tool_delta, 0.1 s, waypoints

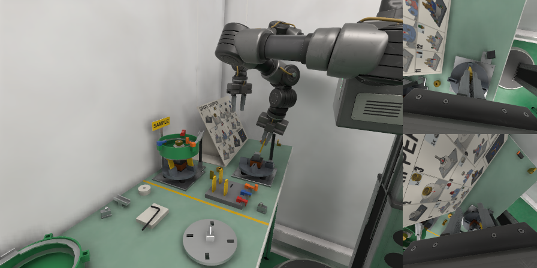R 180 199 982, 0 100 0, 93 0 37, 36. L 275 308 819, -12 94 30, 85 26 -45, 5. Base. Camera 442, 0 32 95, 100 -1 0

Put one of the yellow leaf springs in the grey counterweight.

R500500500500500499500 L500500501500500500495 B500500500
